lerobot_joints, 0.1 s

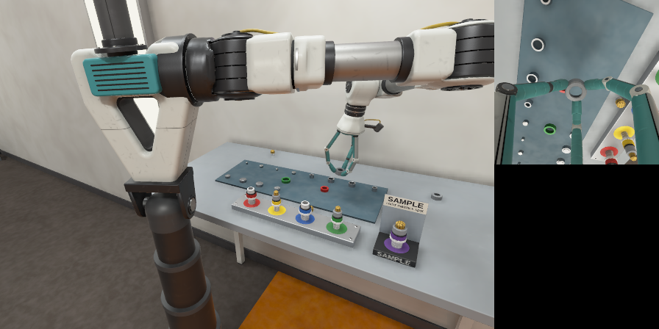R joints 78 95 -95 104 -86 69 43, 371 -463 112, 5 13 -99, -81 58 3, 25, tips 0 -20 198, 15 10 198, -16 10 198. Torso joints 493. Base. Camera -524 -319 561, 89 18 -42, 16 -98 -8
{"j1.pos": 77.8, "j2.pos": 94.5, "j3.pos": -95.0, "j4.pos": 103.8, "j5.pos": -86.2, "j6.pos": 68.9, "j7.pos": 43.0, "grip.pos": 14, "thumb_x.pos": 0.0, "thumb_y.pos": -19.9, "thumb_z.pos": 197.9, "index_x.pos": 15.5, "index_y.pos": 9.7, "index_z.pos": 198.3, "middle_x.pos": -16.1, "middle_y.pos": 9.5, "middle_z.pos": 198.5, "t1.pos": 492.8, "forward.pos": 0.0, "left.pos": 0.0, "turn_left.pos": 0.0}

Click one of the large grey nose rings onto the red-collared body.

{"j1.pos": 77.2, "j2.pos": 91.5, "j3.pos": -93.2, "j4.pos": 113.1, "j5.pos": -91.9, "j6.pos": 71.6, "j7.pos": 56.8, "grip.pos": 6, "thumb_x.pos": 0.0, "thumb_y.pos": 3.4, "thumb_z.pos": 190.1, "index_x.pos": -14.1, "index_y.pos": -9.0, "index_z.pos": 184.4, "middle_x.pos": 13.3, "middle_y.pos": -9.8, "middle_z.pos": 184.4, "t1.pos": 492.7, "forward.pos": 0.0, "left.pos": -0.1, "turn_left.pos": 0.0}
